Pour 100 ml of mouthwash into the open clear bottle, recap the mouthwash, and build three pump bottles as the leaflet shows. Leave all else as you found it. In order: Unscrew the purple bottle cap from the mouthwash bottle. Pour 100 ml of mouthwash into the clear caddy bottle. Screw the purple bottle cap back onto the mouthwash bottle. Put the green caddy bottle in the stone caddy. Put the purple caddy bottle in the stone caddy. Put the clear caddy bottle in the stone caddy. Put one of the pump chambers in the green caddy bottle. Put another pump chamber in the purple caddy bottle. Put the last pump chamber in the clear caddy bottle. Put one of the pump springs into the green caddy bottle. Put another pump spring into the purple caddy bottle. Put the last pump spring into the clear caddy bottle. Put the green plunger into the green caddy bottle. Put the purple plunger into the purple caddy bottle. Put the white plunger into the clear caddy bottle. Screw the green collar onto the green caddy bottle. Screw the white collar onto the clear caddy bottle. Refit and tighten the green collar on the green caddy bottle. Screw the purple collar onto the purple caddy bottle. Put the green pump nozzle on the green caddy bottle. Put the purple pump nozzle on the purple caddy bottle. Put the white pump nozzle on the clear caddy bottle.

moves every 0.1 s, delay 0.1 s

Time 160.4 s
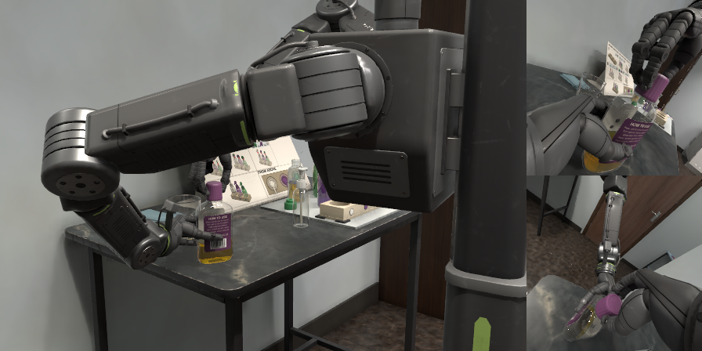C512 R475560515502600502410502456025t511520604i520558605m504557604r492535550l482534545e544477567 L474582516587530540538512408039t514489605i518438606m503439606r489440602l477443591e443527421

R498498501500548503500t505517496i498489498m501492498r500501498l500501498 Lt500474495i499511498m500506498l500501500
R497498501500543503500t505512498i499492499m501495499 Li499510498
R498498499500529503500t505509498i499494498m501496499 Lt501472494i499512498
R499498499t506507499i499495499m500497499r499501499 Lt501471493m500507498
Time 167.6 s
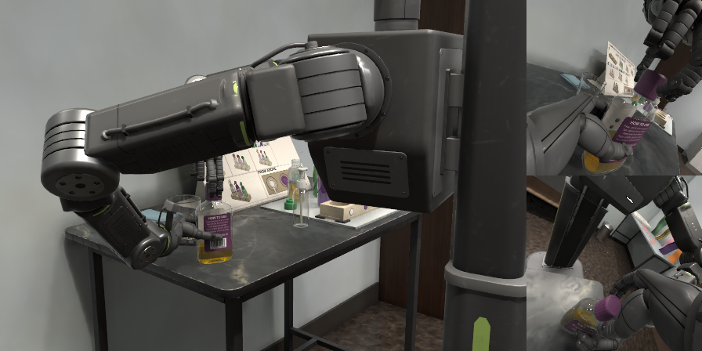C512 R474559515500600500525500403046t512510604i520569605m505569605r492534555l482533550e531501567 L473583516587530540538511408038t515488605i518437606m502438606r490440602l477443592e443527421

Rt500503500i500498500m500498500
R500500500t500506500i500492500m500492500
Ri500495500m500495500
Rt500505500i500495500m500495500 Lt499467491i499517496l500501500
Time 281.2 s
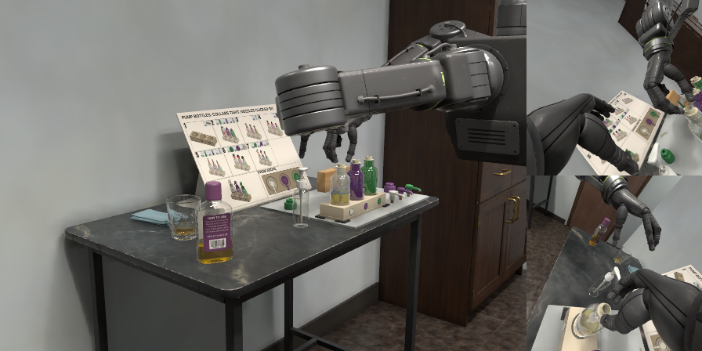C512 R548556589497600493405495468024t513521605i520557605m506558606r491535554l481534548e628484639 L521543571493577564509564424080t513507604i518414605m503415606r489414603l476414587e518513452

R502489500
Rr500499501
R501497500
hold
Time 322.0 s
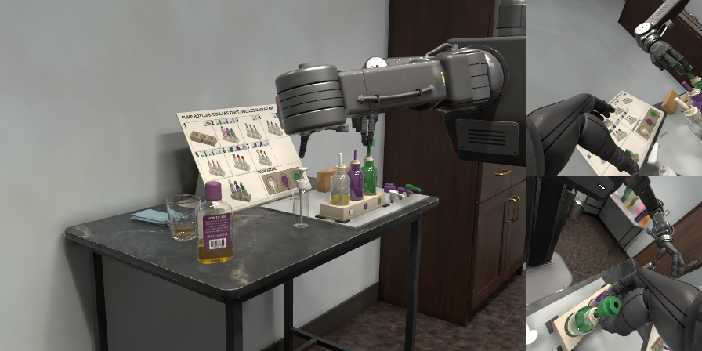C512 R570550615500600500464500407028t513518604i520558605m505558605r491535548l482535543e649503646 L521543571493577564509564424080t513507604i518414605m503415606r489414603l476414587e518512452

R502510500500500498500t500505500i500498500m500498500
R502517500501500498500t500504499m500498499r500499502l501499502
R502519500t500503499r500500502
R501517500i500498499m500499499l500499502
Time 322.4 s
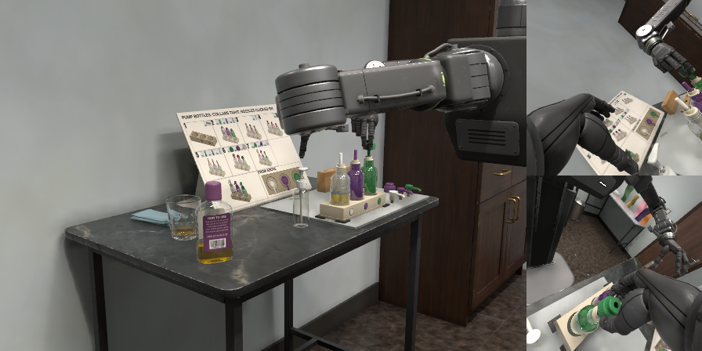C512 R571554615502600501464501407029t513517605i520559606m505558605r492535551l482534546e649505646 L521543571493577564509564424080t513507604i518414605m503415606r489414603l476414587e518512452

R501514500t500502500i500499500m500499500r500500502e498503500
R501509500t500505500i500498500
R501505500t501509498i499496499m500496499
Rt501512497i499494498m500495498r500500498l500501498
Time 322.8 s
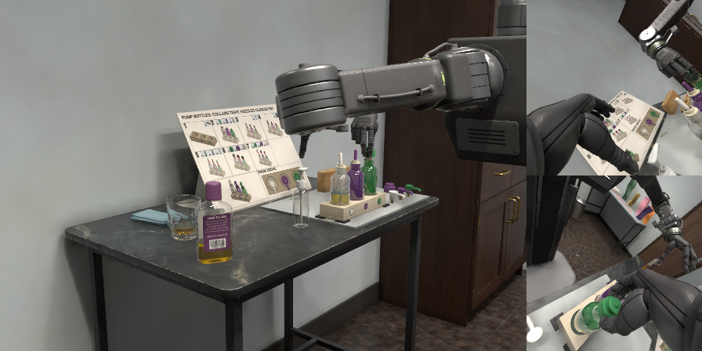C512 R571558615502600501464502407028t513518605i520559606m505559605r492534553l482533547e648505646 L521543571493577564509564424080t513507604i518414605m503415606r489414603l476414587e518512452

Rt501508499i499496499m500496499
R501500499t500505499i499497499m500497499
Rt500507499i499496499m500496499r500501498l500501498
Rt500506499i499497499m500497499
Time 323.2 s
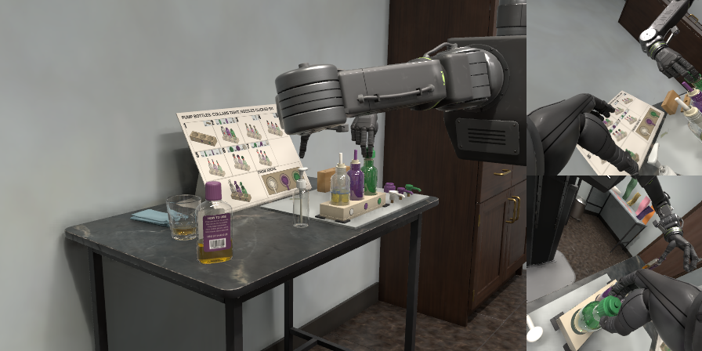C512 R571558615502600501464502407028t513518604i520558605m505558605r492535550l482534545e648505646 L521543571493577564509564424080t513507604i518414605m503415606r489414603l476414587e518512452

Rl500500499
hold
R501499499t501508499i500496500
Rt501509498m500496499r500500499
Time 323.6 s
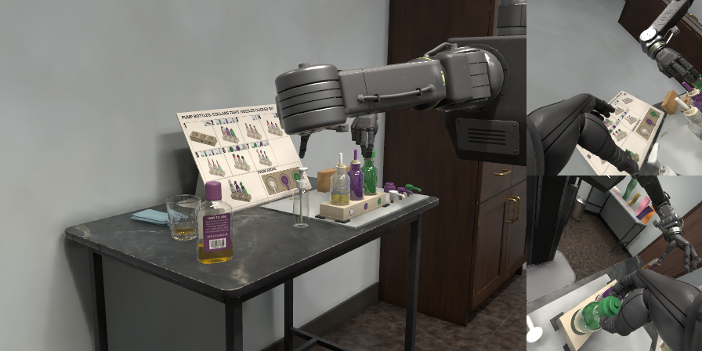C512 R571558615502600501464502407028t513518604i520559605m505558605r492535549l482534544e648505646 L521543571493577564509564424080t513507604i518414605m503415606r489414603l476414587e518512452

Ri500495499l500501499
Rt500507499i499496499
Rt500505499i499497499m500497499l501500500
Rt500504499m500498499r500500501l501499501
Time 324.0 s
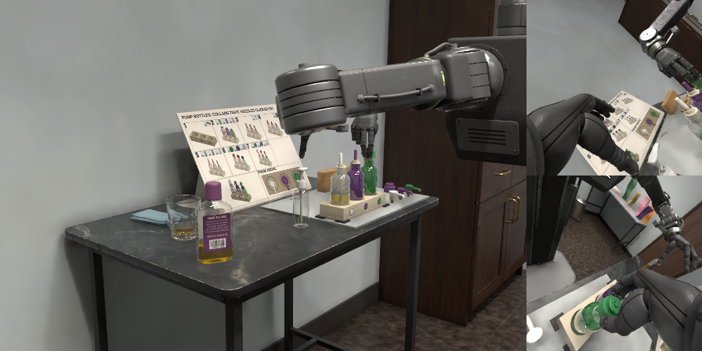C512 R571558615502600501464502407028t513518604i520558605m505558605r492535548l482535543e648505646 L521543571493577564509564424080t513507604i518414605m503415606r489414603l476414587e518512452

R501500499t500503500i500499500m500499500r500500502l501499502
R501503499t500505500i500498500m500498500r500499502l500499502
R500506499t500509498i500496499m500496499
R500506497t500510498i499495499r500500499l500501499
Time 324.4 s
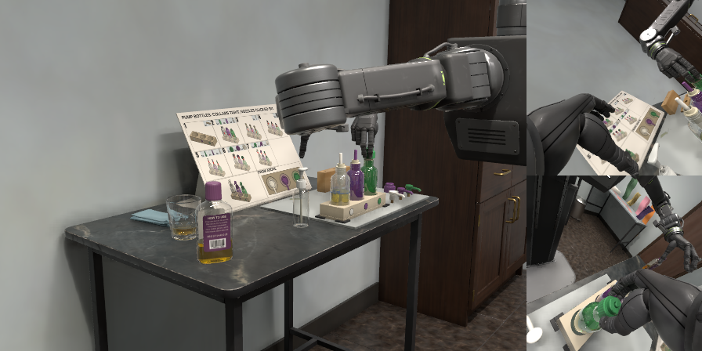C512 R571559615502600501464502407028t513518605i520559606m505558605r492535550l482533546e648506646 L521543571493577564509564424080t513507604i518414605m503415606r489414603l476414587e518512452

R499504495t500507499i499496499l500501499
R502502496t500505499i499497499m500497499
R505501498t500504499i500498499m500498499
R506501502t501503500i500499500m500499500r500500501l500499501
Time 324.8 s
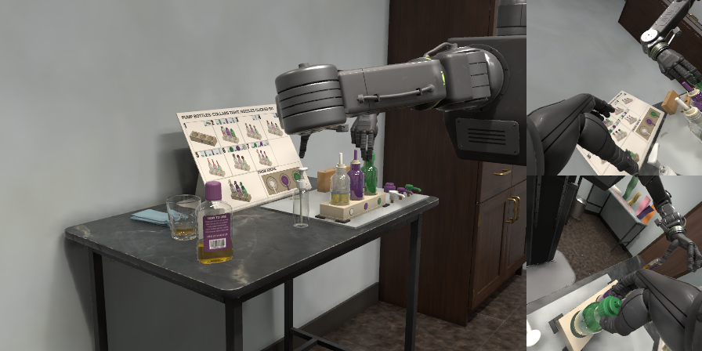C512 R571560614502600501464502407028t512518604i520558605m505558605r492535549l482534545e648506646 L521543571493577564509564424080t513507604i518414605m503415606r489414603l476414587e518512452

R505500505t501506499i500498500m500498500r500500502l500499502
R502500506t501511498i499495499m500496499r500500501
R499501506t501515496i499492498m500493497r500500499l500501499
R496501504t501511498i499494499m500494498r500500498l501501498
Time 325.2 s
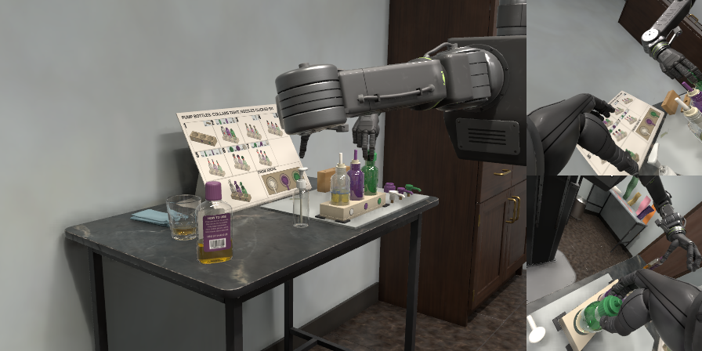C512 R571560615502600501464502407027t513519604i520558605m505558605r492535550l482534546e649507646 L521543571493577564509564424080t513507604i518414605m503415606r489414603l476414587e518512452

R494501501t501509498i499495499m500495498
R495501497t500508499m500496499r500501498l500501498
R497501495t500507499
R500501494
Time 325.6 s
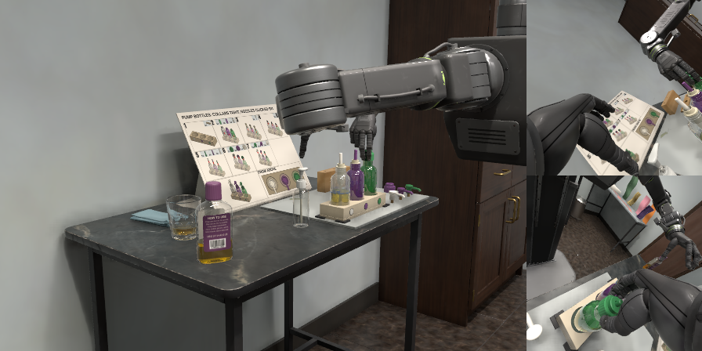C512 R570560615502600501464502407027t513518604i520558605m505558605r492536548l482535543e647507646 L521543571493577564509564424080t513507604i518414605m503415606r489414603l476414587e518512452

R502501494i499496499
R504502497m500497499
R504502501
hold
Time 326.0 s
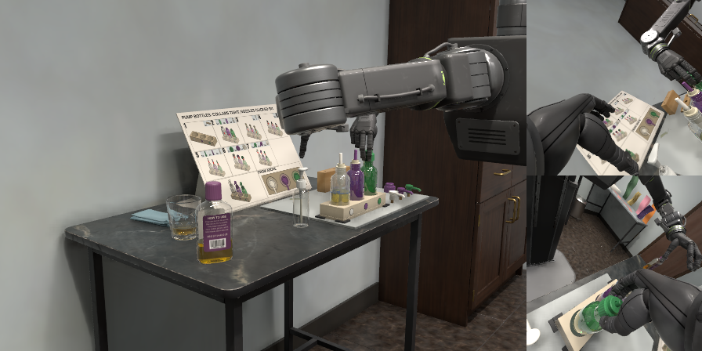C512 R570560614502600502464502407027t513518604i520558605m505558605r492536548l482535543e648507646 L521543571493577564509564424080t513507604i518414605m503415606r489414603l476414587e518512452

R502502502t500510498i500495499m500496499
Rt500511498m500495499
Ri499494499
Rr499500499
